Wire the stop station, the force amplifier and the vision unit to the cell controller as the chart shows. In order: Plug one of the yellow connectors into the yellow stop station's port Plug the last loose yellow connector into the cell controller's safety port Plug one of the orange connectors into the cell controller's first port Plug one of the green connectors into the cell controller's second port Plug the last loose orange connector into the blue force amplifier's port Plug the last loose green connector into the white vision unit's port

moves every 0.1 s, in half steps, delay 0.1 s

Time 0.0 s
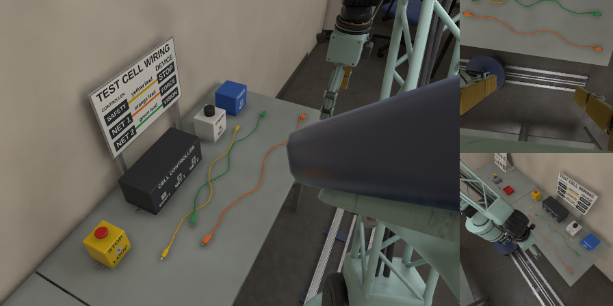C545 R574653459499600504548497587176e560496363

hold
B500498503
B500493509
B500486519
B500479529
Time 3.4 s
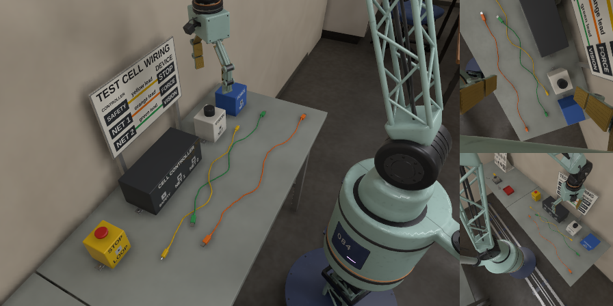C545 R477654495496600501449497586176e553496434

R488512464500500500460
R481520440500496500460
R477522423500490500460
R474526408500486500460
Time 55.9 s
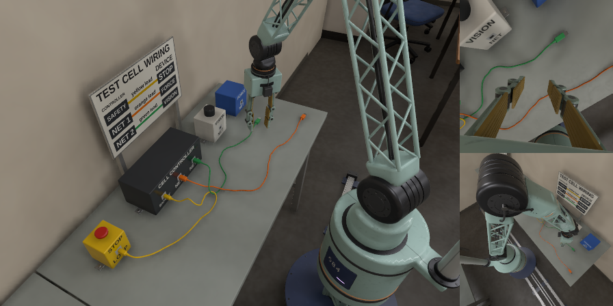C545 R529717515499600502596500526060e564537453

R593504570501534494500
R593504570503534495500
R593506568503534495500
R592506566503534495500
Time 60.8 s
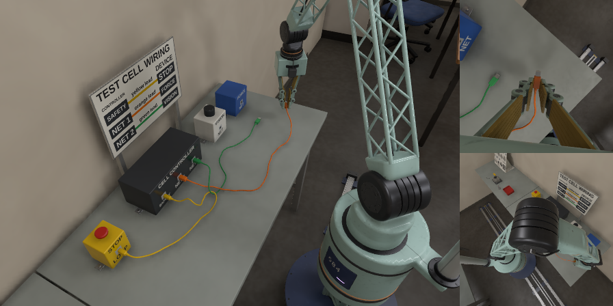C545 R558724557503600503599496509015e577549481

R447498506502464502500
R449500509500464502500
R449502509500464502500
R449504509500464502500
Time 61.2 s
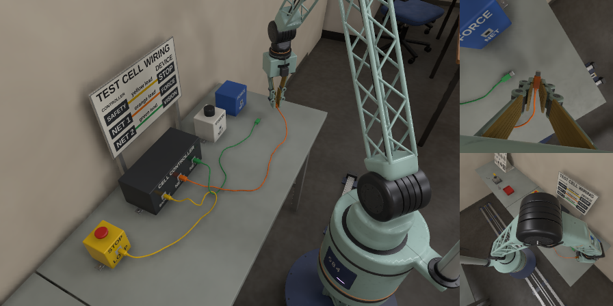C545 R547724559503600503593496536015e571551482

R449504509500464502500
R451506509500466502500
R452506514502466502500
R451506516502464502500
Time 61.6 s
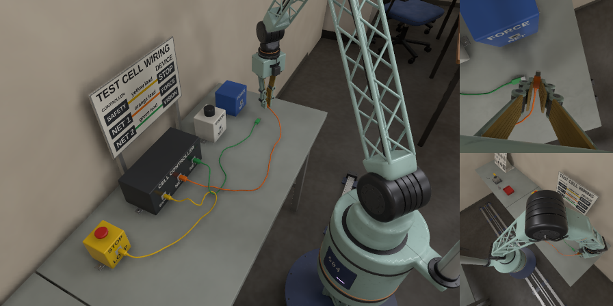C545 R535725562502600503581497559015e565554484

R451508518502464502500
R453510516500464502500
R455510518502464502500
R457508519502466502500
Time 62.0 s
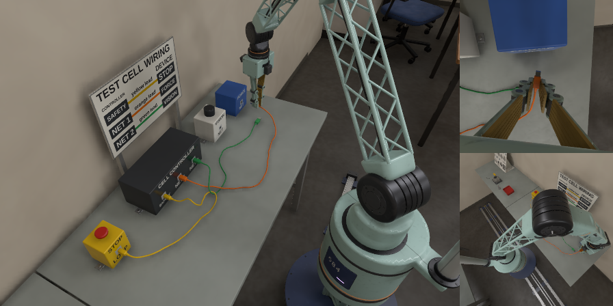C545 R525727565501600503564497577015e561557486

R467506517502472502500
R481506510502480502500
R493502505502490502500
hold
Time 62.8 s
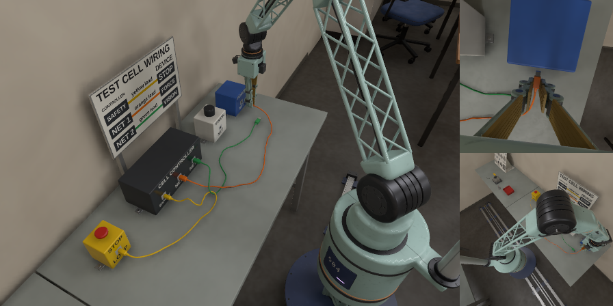C545 R518728568499600504549497587015e557560488

R492502506
R490502508
R490500506
R491500504
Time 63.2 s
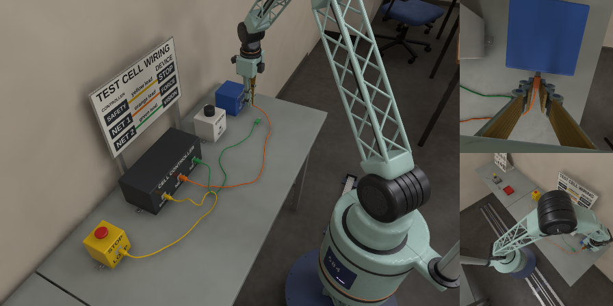C545 R516728569499600504549497587015e556562489

R490500506
R490500506
R490502506
R490500506
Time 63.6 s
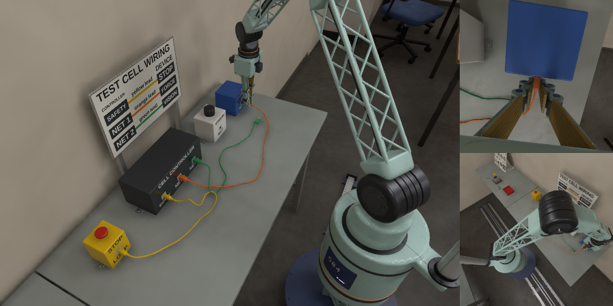C545 R515728570499600504549497587015e555562490

R488500508
R488500508
R486500507
R484500509
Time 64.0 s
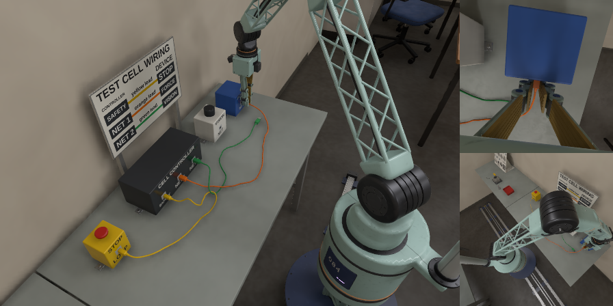C545 R514728571499600503549497587015e554563490

R486500509
R488500508
hold
hold
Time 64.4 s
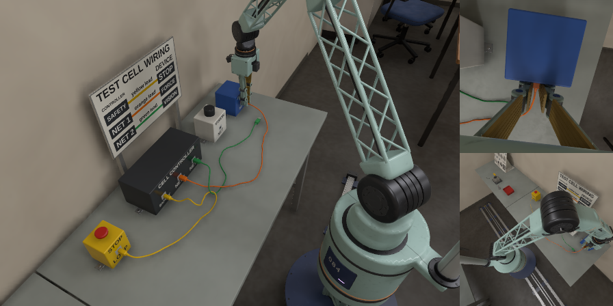C545 R513728572500600503549497587015e553564491

hold
hold
R495500503
R502500498
R502500498
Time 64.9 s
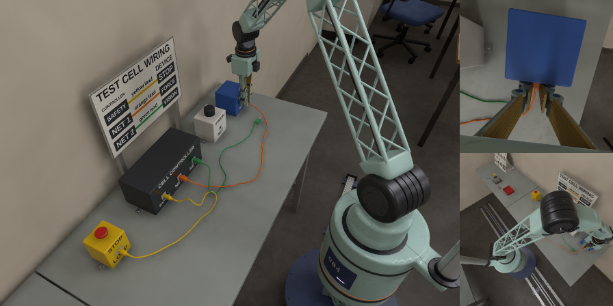C545 R513728572499600504549497587015e553564491

R502500498
hold
hold
hold
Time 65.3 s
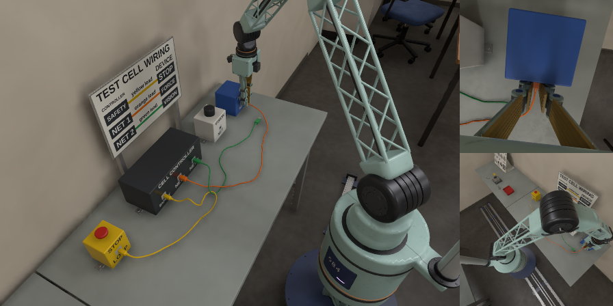C545 R513728571499600504549497587015e554563490

R500500498498500500514
R500500498498500500513
R500498498
R500496498
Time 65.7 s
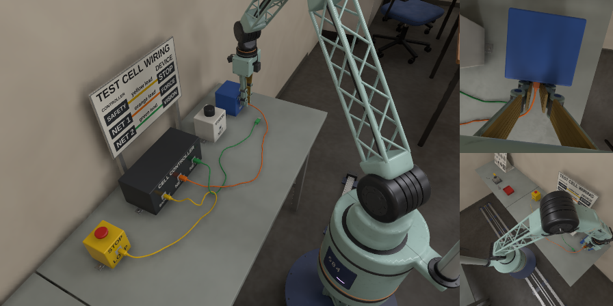C545 R513728571498600503549498587028e554563490

R502492500
R502488498
R507482497
R510478494
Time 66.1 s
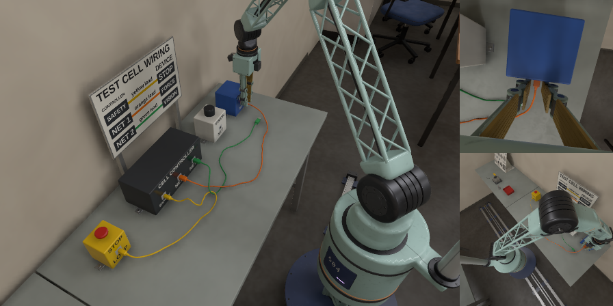C545 R513726571498600504549498587028e554562490

R514476493500512500500
R512478491500524498532
R513480489500532498500
R512484484498536500500
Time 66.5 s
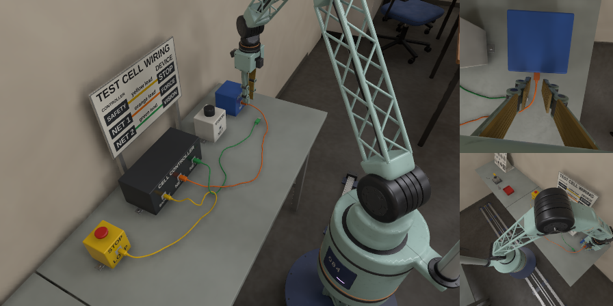C545 R517721569499600505561497579042e557558485

R514486483498538500500
R513488480500538500500
R511490478500538500500
R512496476498538500500
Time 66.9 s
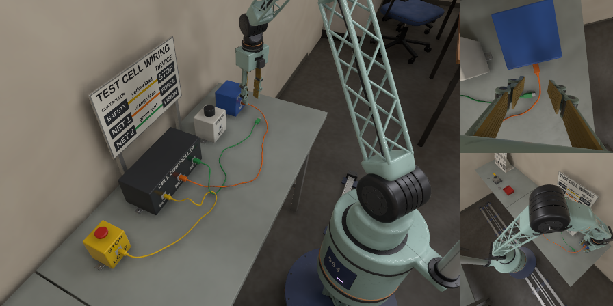C545 R521718565500600505581497558060e560554482

R510500476498538500500
R510500474498538500500
R508500475500536500500
R508504475498536500500
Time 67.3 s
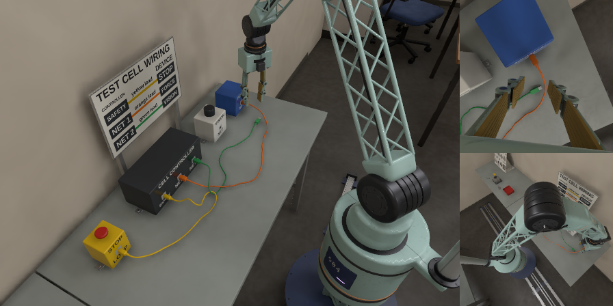C545 R524718559501600504594498533060e561552479

R508506475498538500500
R508508475498538500500
R508508473498538500500
R508508475500538500500
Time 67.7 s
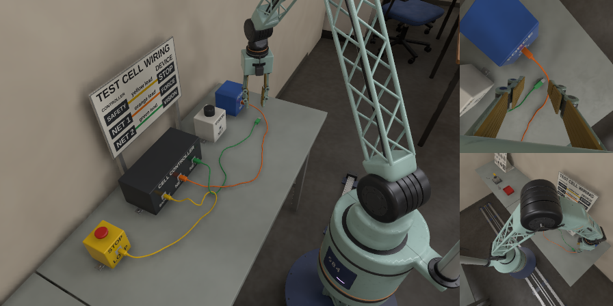C545 R526720553502600503600498509060e561551477

R507510477500536500500
R504514481498536500500
R506520483498538500500
R505522487500538500500
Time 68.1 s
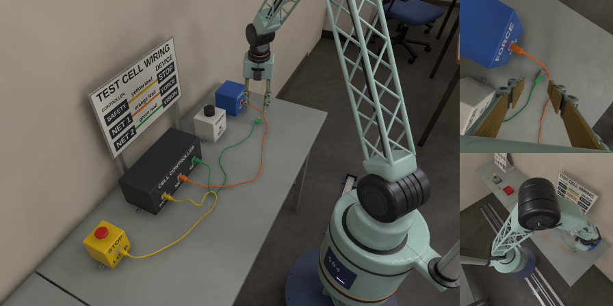C545 R528723548503600502598498481060e561550476

R504522491500538500500
R502524492498536500500
R500518498498528500500
R498512500500520500500
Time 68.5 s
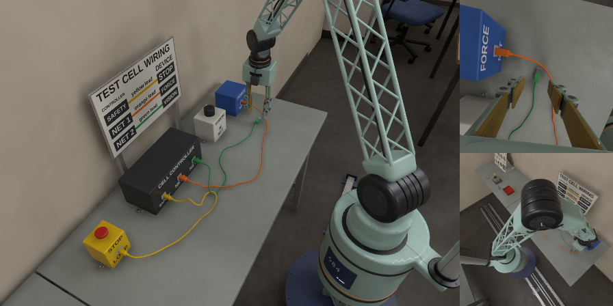C545 R529728545504600501588497453060e560551478

R500506500500510500500
hold
R500500500500500500500
hold
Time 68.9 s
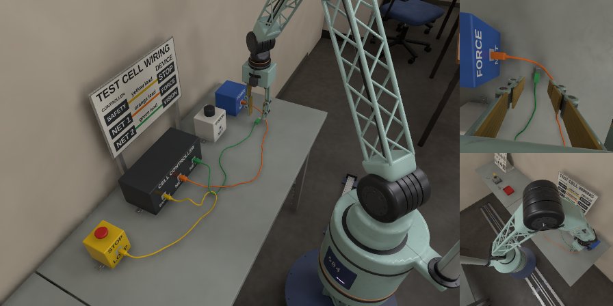C545 R529729545504600501586497449060e560552478

hold
R500520502500500500468
R499540504500498500500
R499548504
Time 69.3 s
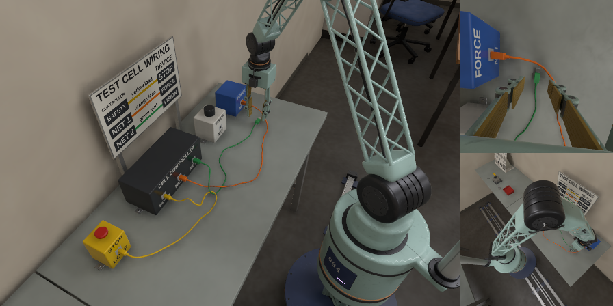C545 R528733545504600501586497449058e558554481

R500536502
R500526500
R500516500
R502506498
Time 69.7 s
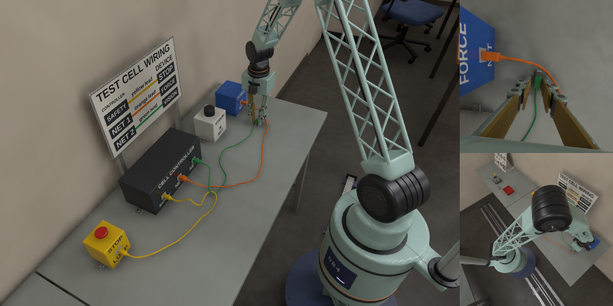C545 R528739545504600501586497450028e557557484

hold
R500500500
R500500500500500500472
hold
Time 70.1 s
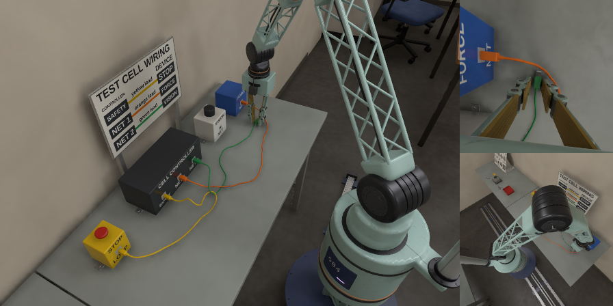C545 R528739545504600501586497449028e557557484

hold
hold
hold
hold
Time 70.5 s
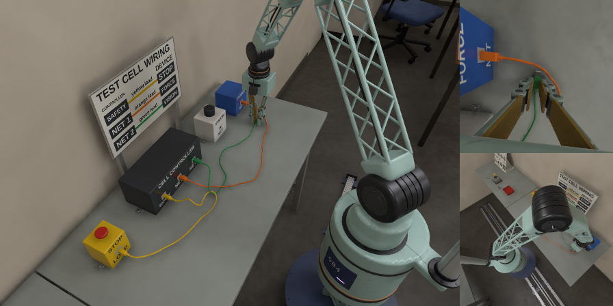C545 R529739545504600501586497449015e557557484

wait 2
R500486500
R498470500500498500500
R498458498500488500500
R495458495500478500500
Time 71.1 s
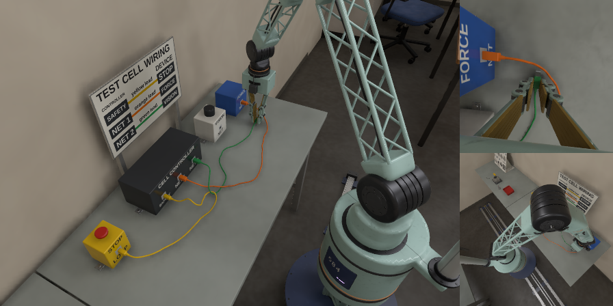C545 R529736545504600501587498450015e558556483

R491462488500470500500
R486466480500464500500
R483474474498462498500
R480480469498462498500
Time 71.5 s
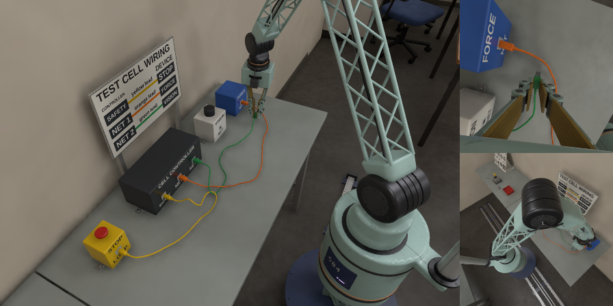C545 R527728543503600503595498469015e559551476

R477486466498462500500
R477490464498462502500
R475494464498462502500
R474494463498462500500
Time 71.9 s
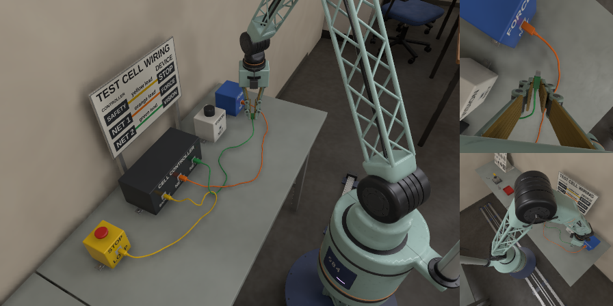C545 R522724537503600503600497498015e557548471

R475496464500462500500
R477500464500464502500
R477502464498464502500
R475502464498462502500
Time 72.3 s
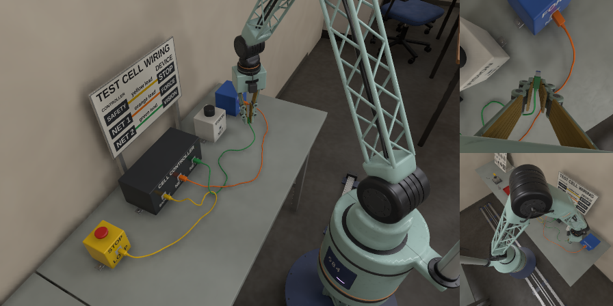C545 R515724530502600505596497529015e554546465

R475504464498462500500
R475506466498462500500
R470508471498462500500
R467508476498462502500
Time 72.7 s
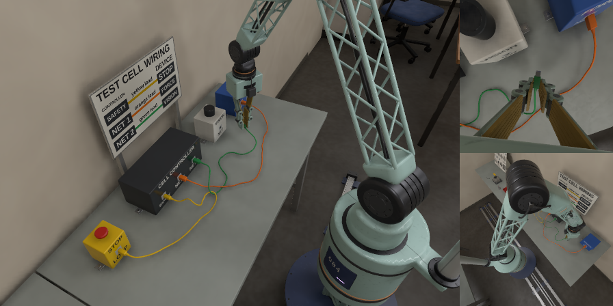C545 R508725523501600504584496555015e550546462

R460508485500462502500
R458510497500464502500
R457512507500464502500
R462512512500464502500
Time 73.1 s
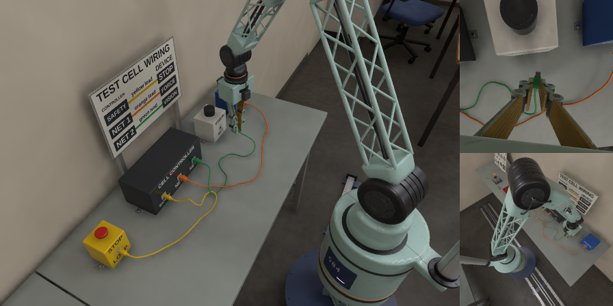C545 R499727520500600504565497576015e544548462

R471510512500470502500
R484506509500480502500
R493502505502490502500
hold
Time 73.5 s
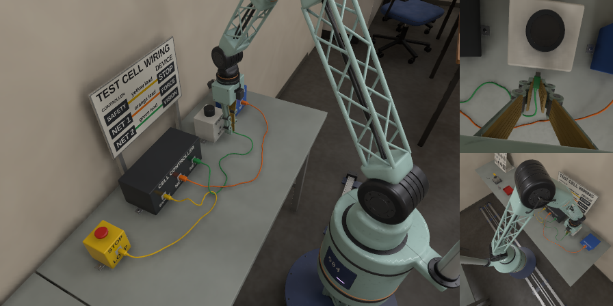C545 R493729523499600503549497587015e542551464

hold
R500498500500500500500
hold
hold
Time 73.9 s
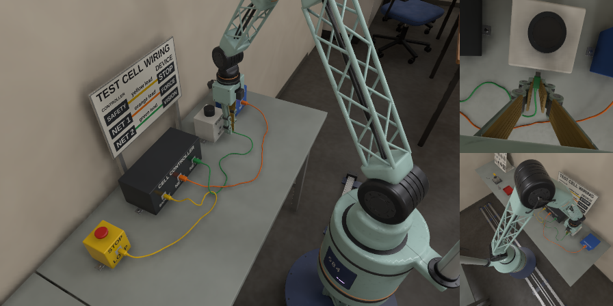C545 R493728523499600504548497587015e542550464

hold
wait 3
R496500501
R493500503
R491500504
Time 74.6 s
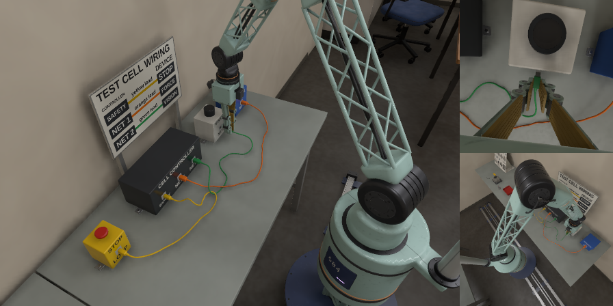C545 R492728523499600504549497587015e541551464

R493500505
R491500504
R491500504
R490500506
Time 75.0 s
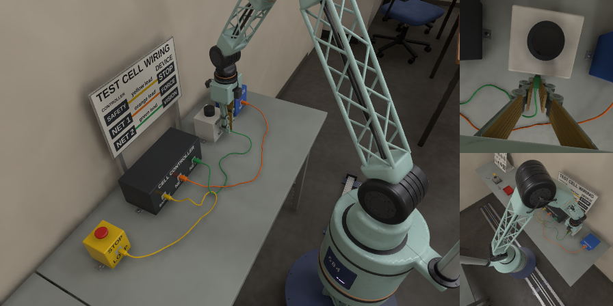C545 R491728524499600504549497587015e541551464

R490500506
R488500506
R488500506
R488500506
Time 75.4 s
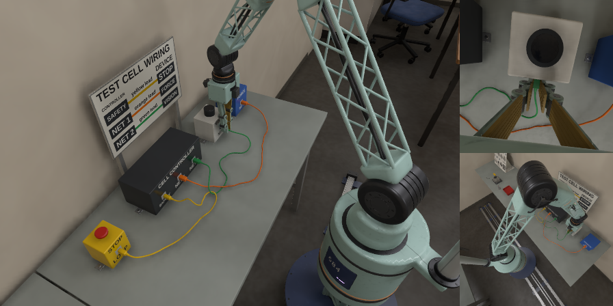C545 R489728525499600503549497587015e539552465

R488500506
R486500507
R484500507
R486500507
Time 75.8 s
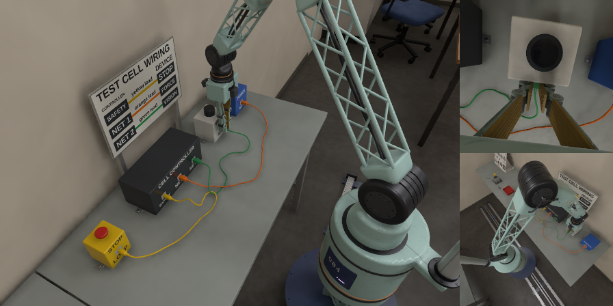C545 R488728525500600503549497587015e538553465

hold
hold
hold
hold
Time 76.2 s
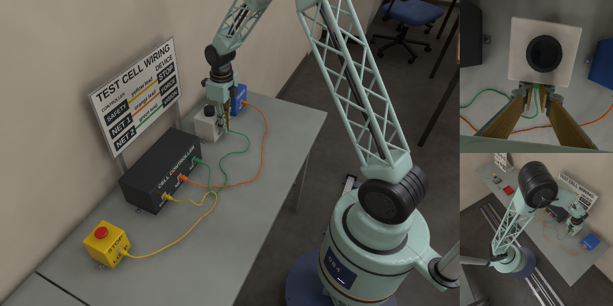C545 R487728525500600503549497587015e538553465

R496500501
R502502498
R505500497
R503500497
